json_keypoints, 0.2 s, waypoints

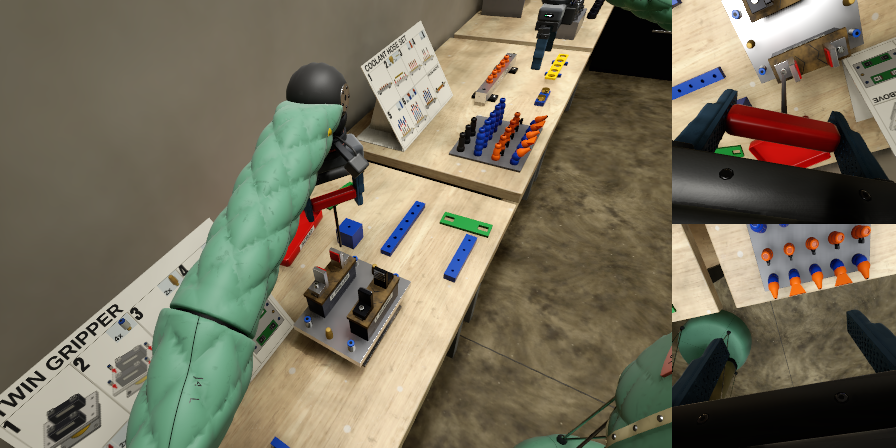R 513 -671 318, 0 0 -100, 0 -100 0, 110. L 700 5 285, 0 0 -100, 58 81 0, 83. Base. Camera 376 408 738, 45 -56 -70, -83 -54 -11
{"right": {"points": [513.2, -671.1, 437.8, 512.9, -606.0, 317.9, 513.0, -736.0, 317.7]}, "left": {"points": [699.7, 5.4, 404.6, 729.6, 47.4, 284.5, 669.6, -36.5, 284.6]}, "base": [0.0, 0.0, 0.000]}

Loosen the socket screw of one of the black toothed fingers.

{"left": {"points": [698.8, 6.6, 394.2, 726.0, 36.2, 274.3, 672.8, -23.8, 274.2]}}
